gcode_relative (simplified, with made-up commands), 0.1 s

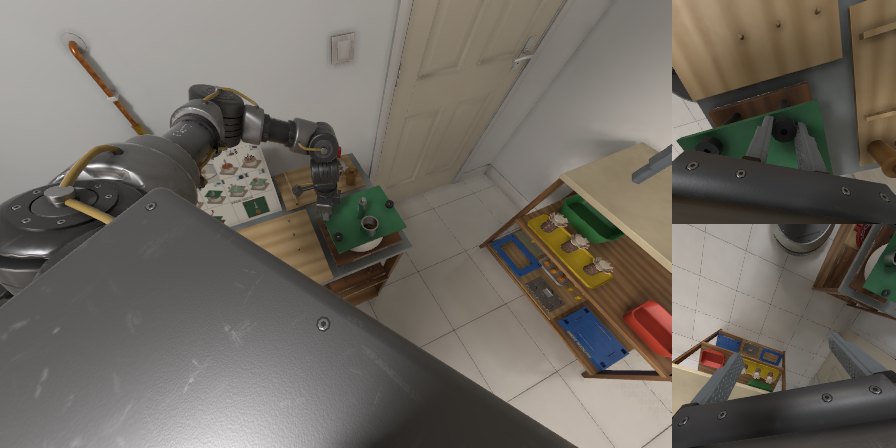R 576 -290 537, 0 0 -100, 0 100 0, 110. L 478 304 127, 0 0 -100, 91 42 0, 29. Base. Head 32 59. Camera 107 36 817, 43 27 -86, 53 -85 0

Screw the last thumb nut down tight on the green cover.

T2 G91 G1 X-0.2 Y-0.3 Z-0.2 A0.0 B0.0 C-11.5 S17.7
